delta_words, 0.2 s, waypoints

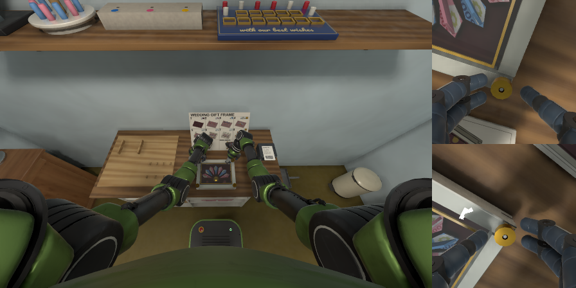R 117 922 441, 3 100 3, 79 -4 61, 38, tips 0 -27 145, 12 27 146, -12 27 147. L -123 920 441, 4 100 1, -97 4 -24, 38, tips 0 28 146, 12 -27 147, -12 -27 147. Base. Head 0 57. Camera 1786, 0 85 53, 100 0 0

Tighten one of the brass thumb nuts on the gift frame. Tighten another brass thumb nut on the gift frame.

R down 1 away 1 tipaway 0 open 1t500499500i500500500m500501500 L down 1 away 1 tipaway 0 close 1t500500500i500500500m500500500 B500500500
